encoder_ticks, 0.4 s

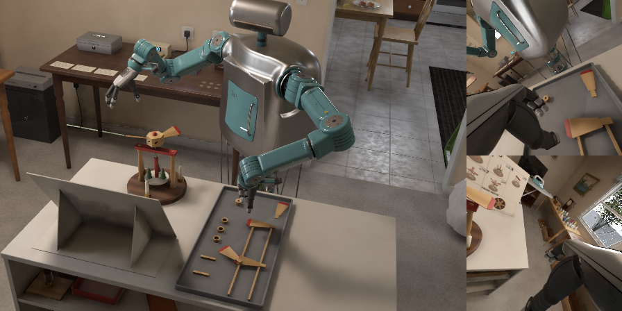R joints 41 44 -16 121 43 -101 33, 484 -295 230, 0 0 -100, 100 0 0, 96, tips 15 -12 123, 21 106 124, 4 106 125. L joints 103 76 -122 105 122 -67 -97, 332 352 95, 0 7 -100, 36 93 7, 45, tips 15 -17 125, 21 -77 126, 4 -77 126. Torso joints 355. Base. Camera 1205 1465 1157, -50 -69 -53, -83 56 6
2519,2548,1865,3428,2532,894,2421,96,15,-12,123,21,106,124,4,106,125,3217,2917,661,3241,3431,1287,945,45,15,-17,125,21,-77,126,4,-77,126,355,0,0,2048

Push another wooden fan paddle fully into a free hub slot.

2519,2548,1865,3429,2533,894,2421,96,15,-12,123,21,106,124,4,106,125,3159,2891,665,3177,3423,1158,643,45,15,-17,125,21,-77,126,4,-77,125,355,0,0,2048
